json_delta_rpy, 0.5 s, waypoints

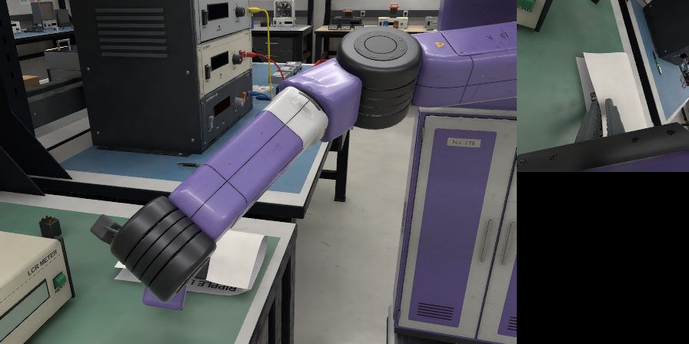R 516 -625 869, -71 -34 -62, -66 0 75, 12. Camera 1025 -354 1256, -89 -25 -38, -26 96 -1

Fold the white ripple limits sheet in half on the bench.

{"arm": {"position": {"x": -2.9, "y": 0.2, "z": 2.7}, "rotation": {"roll": 3.1, "pitch": -11.7, "yaw": -2.7}, "grip": 0.20}}
